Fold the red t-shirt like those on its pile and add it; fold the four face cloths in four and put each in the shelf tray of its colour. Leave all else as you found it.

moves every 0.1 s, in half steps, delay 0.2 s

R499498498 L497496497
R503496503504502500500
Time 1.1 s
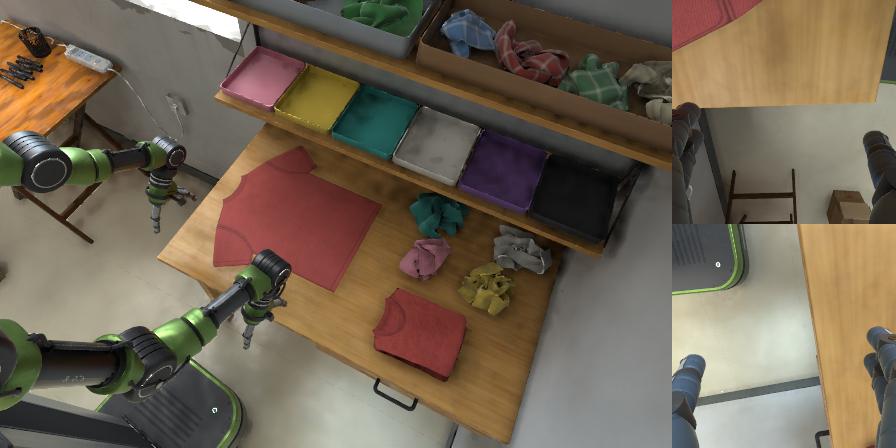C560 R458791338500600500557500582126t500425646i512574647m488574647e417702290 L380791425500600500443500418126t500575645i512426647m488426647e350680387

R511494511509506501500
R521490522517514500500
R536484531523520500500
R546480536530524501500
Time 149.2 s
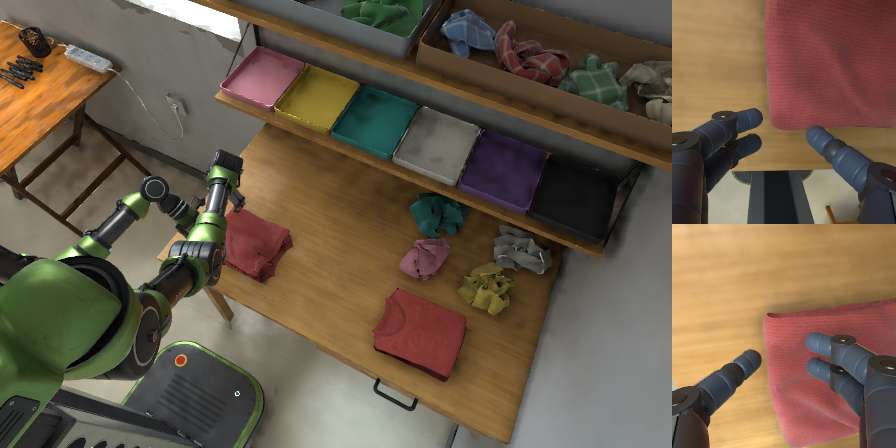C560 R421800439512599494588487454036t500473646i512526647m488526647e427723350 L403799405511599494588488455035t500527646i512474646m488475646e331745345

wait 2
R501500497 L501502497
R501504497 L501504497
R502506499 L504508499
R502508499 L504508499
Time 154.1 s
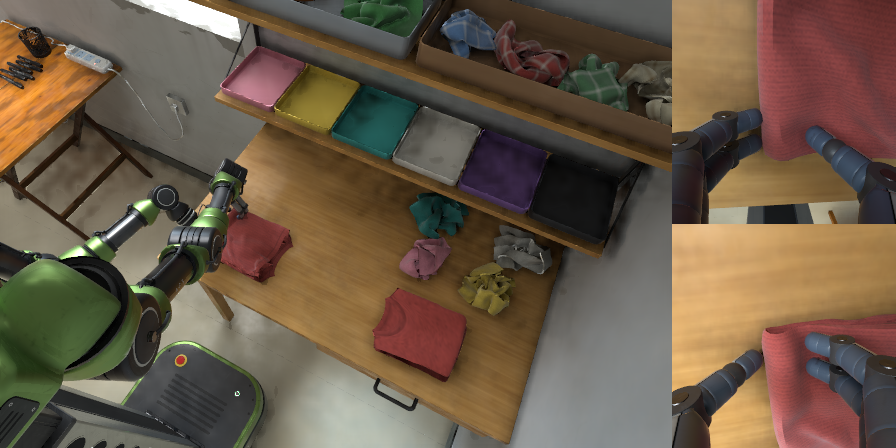C560 R421811439511599494588487454032t500475646i512524647m488524647e428717356 L405811405511599494588488454032t500526646i512476646m488476646e333745348

Rt500506500i500494500m500495500 Lt500494499i500504500m500504500
Rt500506500i500494500m500495500 Lt500499499i500504500m500504500
Rt500506500i500493500m500494500 Li500505500m500504500
Rt500506499i500493499 Li500505500m500505500
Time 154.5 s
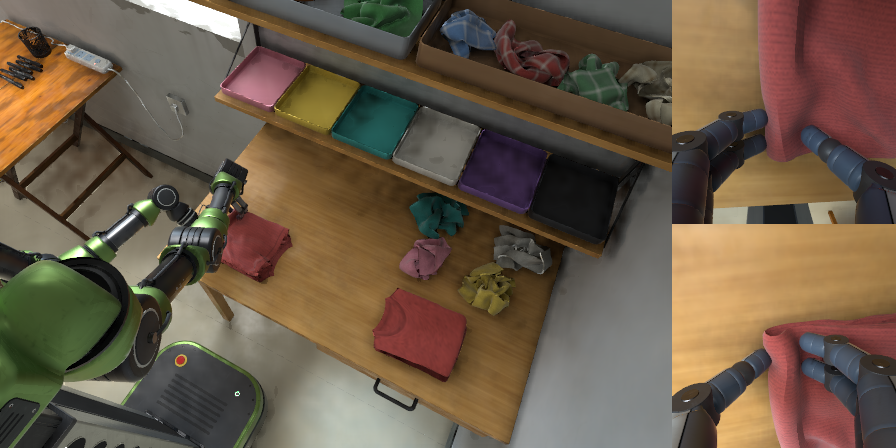C560 R422811439511599494588487454022t500482646i512521647m488521647e428717356 L405811405511599494588488454026t500522646i512479646m488480646e333745348

Rt500506499i500492499m500494499 L499502498t500501500i500505500m500505500
R499502496t500506499i500497499m500493499 L499502498i500505500m500505500
Rt500506500 Li500506500m500505500
Rt500506500 Li500506500m500506500
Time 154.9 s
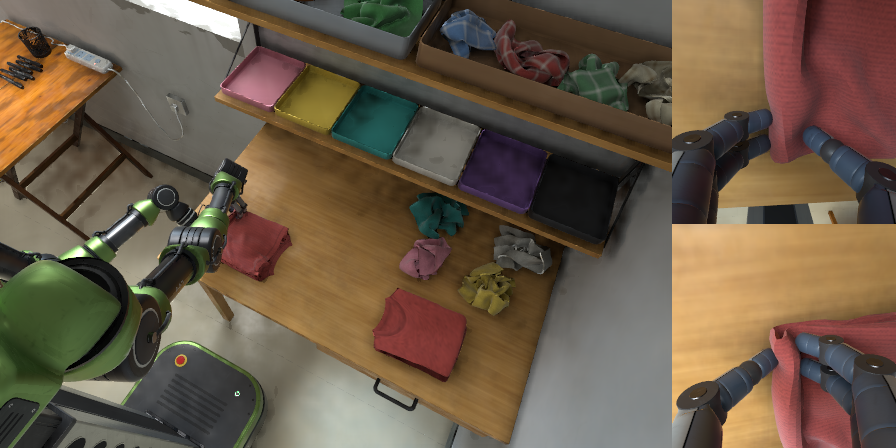C560 R421811439511599494588487454013t500488646i512517648m488518647e428717356 L405811405511599495588488454024t500524645i512483647m488483647e333745348

Rt500505498i500493498m500495498 Lt500501500i500507499m500506499
Rt500513493i500486496m500487496 Li500507499m500507499
Rt500520489i500480493m500481493 Li500507499m500506499
Rt500520488i500481492m500481492 Lt500500501i500507499m500506500
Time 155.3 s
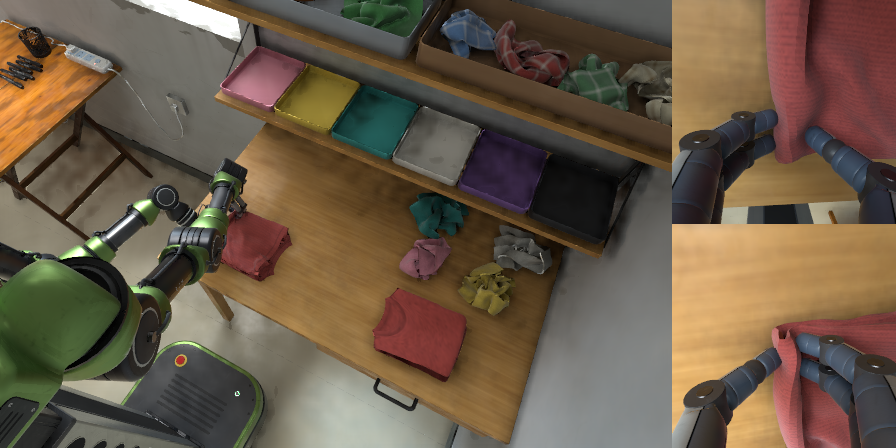C560 R421811439511599494588487454009t500491646i512517647m488517647e428718356 L405811405510599495588488454021t500526645i512488647m488488647e333745348

Rt500518490 Li500506499m500505500
R499502498m500484493 Li500506500m500505500
Ri500483493 Li500505500m500506500
L499504498t500499500i500503500m500504500
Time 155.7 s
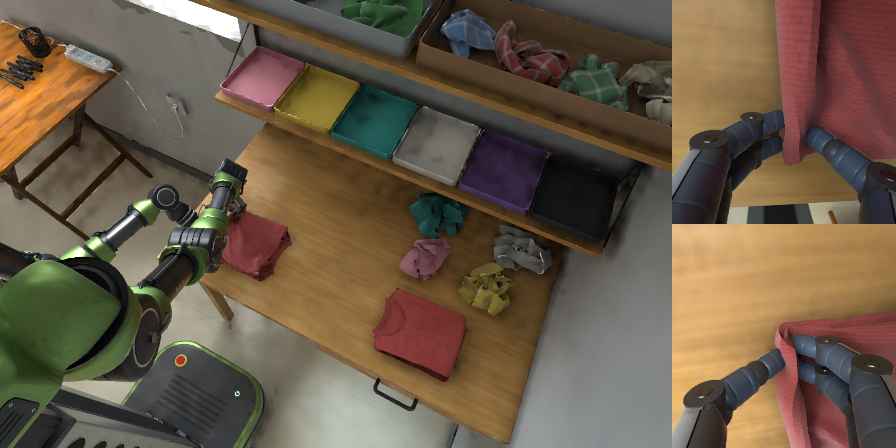C560 R421811439511599494588487454003t500494644i512514646m488513646e428718355 L405811405510599495588488454016t500527646i512494647m488494647e333745348

Lt500490497i500507496m500507496
Lt500481494i500512493m500513493
Lt500476491i500516491m500516491
hold
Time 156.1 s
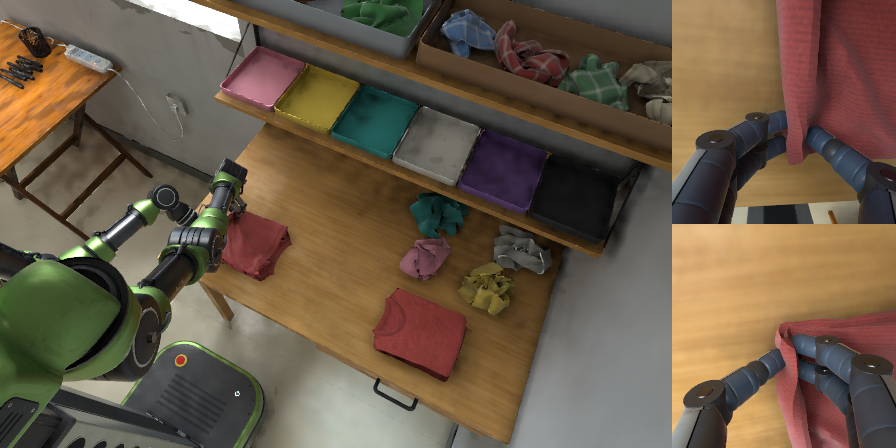C560 R421811439511599494588487454003t500494644i512514646m488513646e428717356 L405811405511599494588488454010t500525645i512498646m488498646e333745348

hold
R501496497501500502500 L499496496
R503488497 L500488496
R505476496 L504474494
R507462495 L507462491500498500500
R509452495 L509450490503498501500
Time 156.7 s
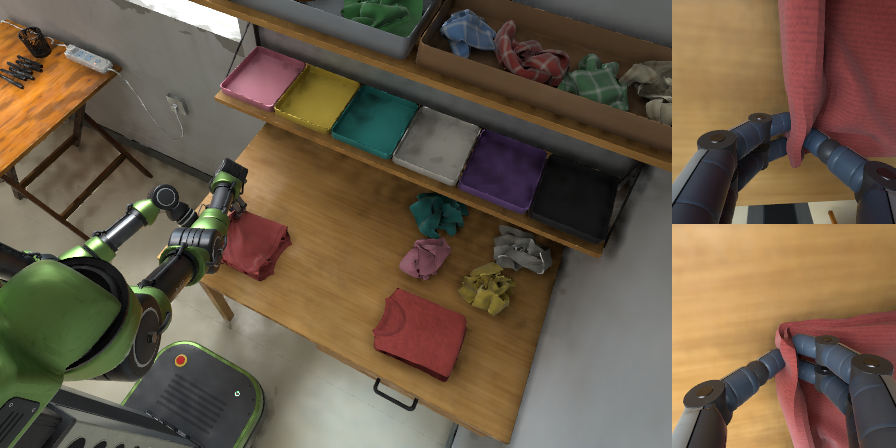C560 R421810439511599494588488454003t500494644i512514646m488513646e428718355 L405811405510599495588488454004t500521644i512500645m488500645e333745348

R510446492503500503500 L509448490
R512446491506500504500 L510446492506500504500
R514446492506500504500 L512446491506500504500
R514448492508500503500 L513446491508500505500
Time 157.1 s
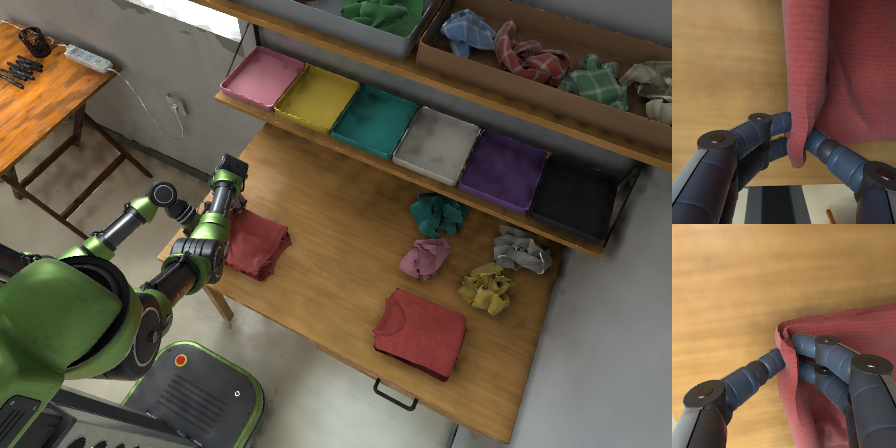C560 R423803439510599495588489454003t500494644i512514646m488513646e428723350 L406804404510599496588489454004t500521644i512500645m488500645e332745346

R514448492508500503500 L513448491508500505500
R513450491508500505500 L515448488508500503500
R515450490507500506500 L517448489508500503500
R517448489507500506500 L516448487508500503500
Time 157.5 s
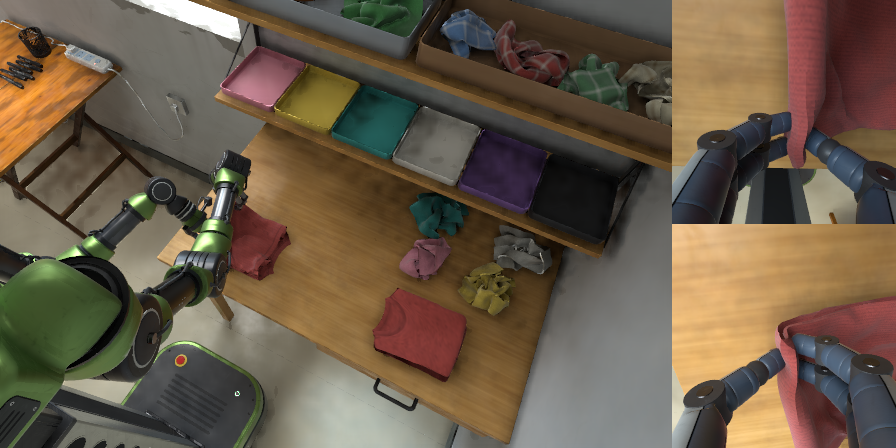C560 R425794438508600499588493454003t500494644i512514646m488513646e429727344 L409795403507600500589494454004t500521644i512500645m488500645e332745346

R517450489507500506500 L517450489507500506500
R515456490506500504500 L515456490506500504500
R513464491505500502500 L514464492506500504500
R508476493 L508478493
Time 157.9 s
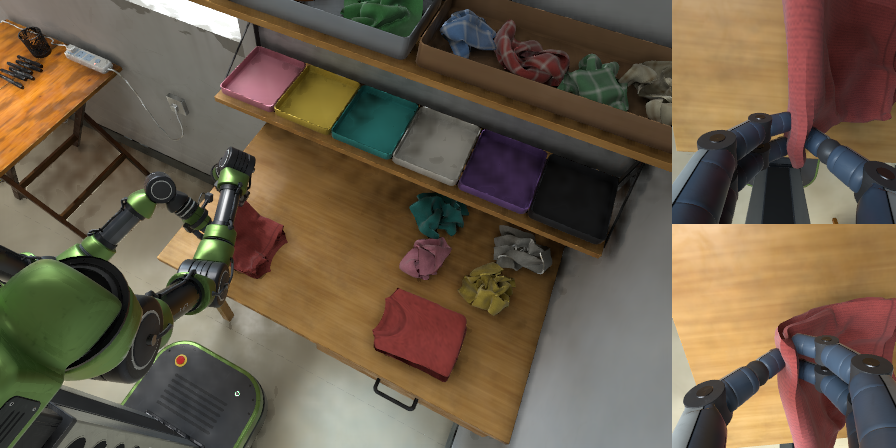C560 R428786436504600504589498454003t500494644i512514646m488513646e431730340 L411786402505600504589498454004t500521644i512500645m488500645e333745346

L504488494
hold
hold
hold
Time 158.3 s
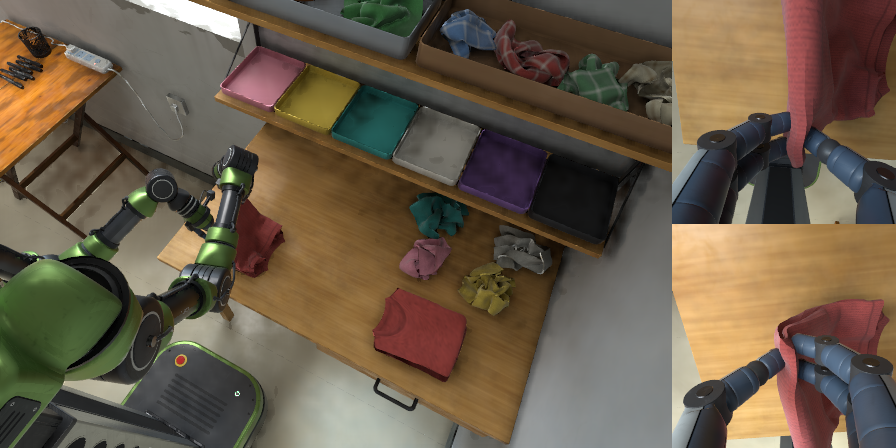C560 R429781435503600506589500454003t500494644i512514646m488513646e432731338 L413782401503600507589501454004t500521644i512500645m488500645e335745347

hold
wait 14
R502488495 L500488496
R505474490 L503474492
R508456486 L506456487
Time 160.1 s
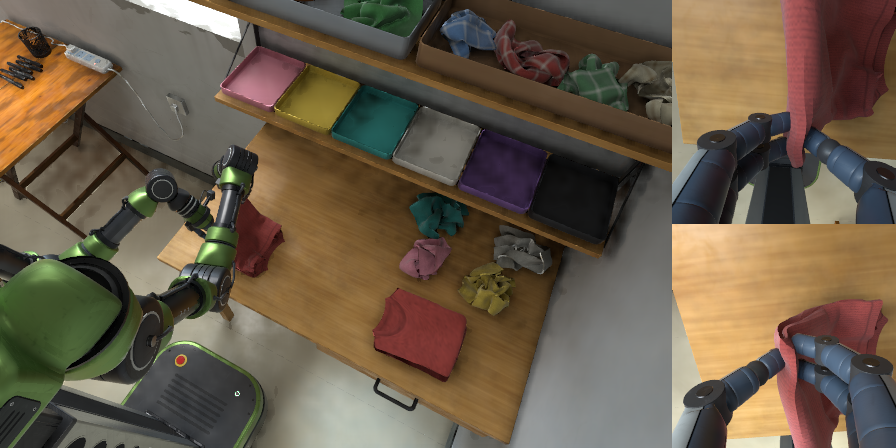C560 R429781435503600506589500454003t500494644i512514646m488513646e432731338 L413781401503600507589501454004t500521644i512500645m488500645e335745347

R510446481 L508444482
R509438479 L510436481
R511438479 L512436480498500501500
R508446482500500500500 L511444483
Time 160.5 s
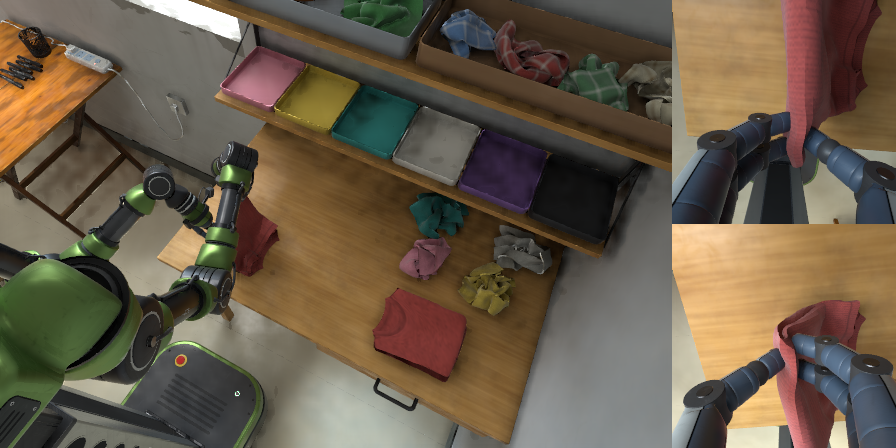C560 R431774433503600506589500454003t500494644i512514646m488513646e432732337 L414774399503600507589500454004t500521644i512500645m488500645e336745347

R508456486 L508456486
R505474490 L503472490
R502486495
hold
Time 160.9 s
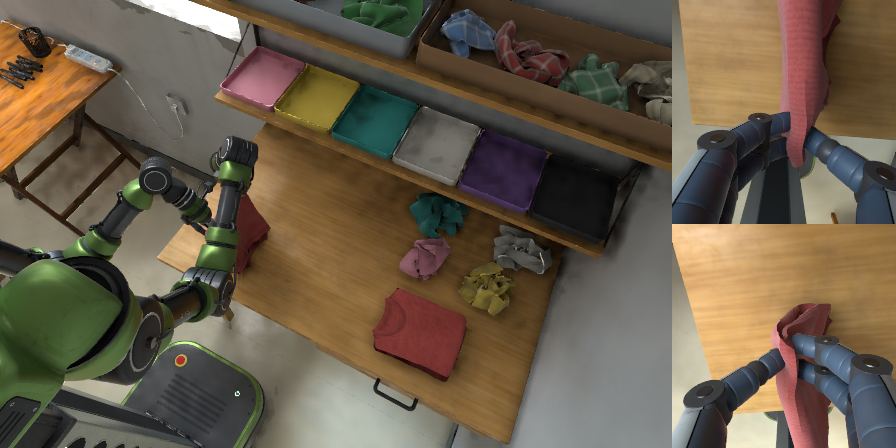C560 R432765431503600506589500454003t500494644i512514646m488513646e433732336 L416765396503600506589500454004t500521644i512500645m488500645e338744349

L499498498
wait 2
R499496498 L499498498
R499486498e500488500 L499488498e500488500
R499470498e500472500 L499470498e500472500
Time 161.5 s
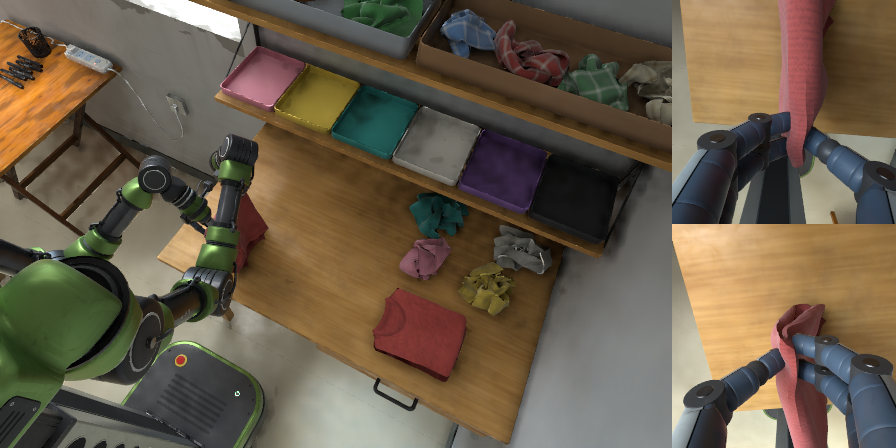C560 R432765431503600506589500454003t500494644i512514646m488513646e433732337 L416764396503600506589500454004t500521644i512500645m488500645e339744350

R499452498e500456500 L499452498e501456502
R499438498e501448502 L499438498e503448503
R499436498e501446502 L499436496e503446503
R499440498e501446502 L499440498e503446503
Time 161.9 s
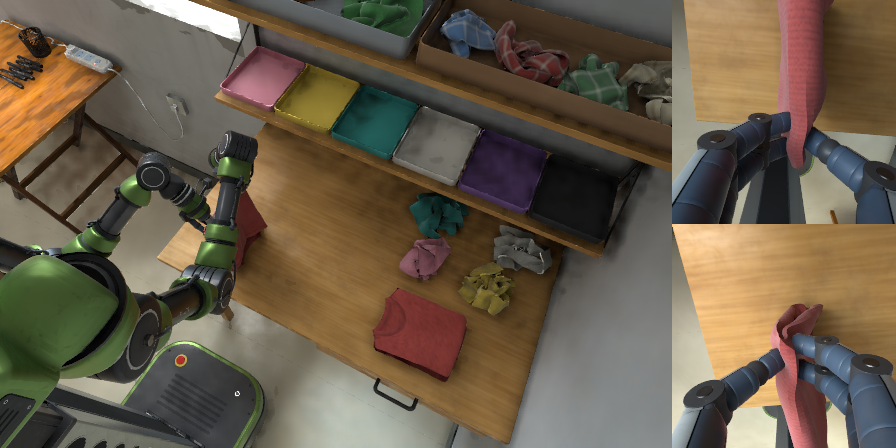C560 R432760431503600506589500454003t500494644i512514646m488513646e433728337 L416760396503600506589500454004t500521644i512500645m488500645e339740350

R499444498e501446502 L499444498e501446502
R499446498e500446500 L499446498e501446502
R499450498e500446500 L499450498e500446500
R499462498e501452497 L499462498e497450497
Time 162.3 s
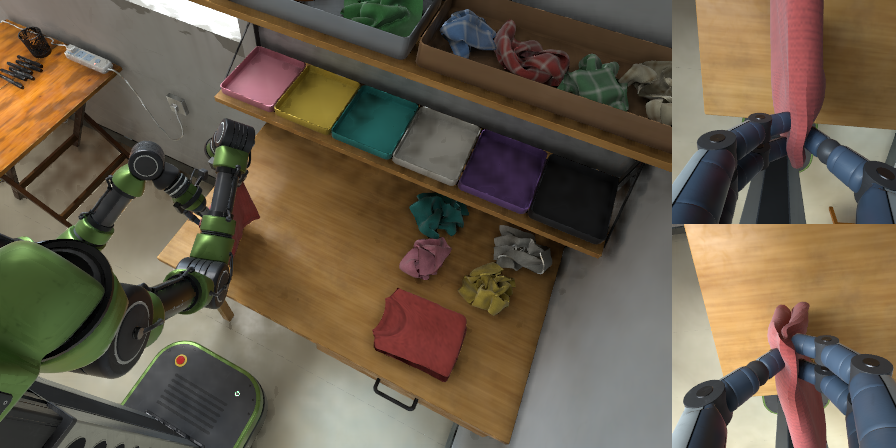C560 R432750430503600506589500454003t500494644i512514646m488513646e433719337 L416750396503600506589500454004t500521644i512500645m488500645e339731350

hold
hold
hold
hold
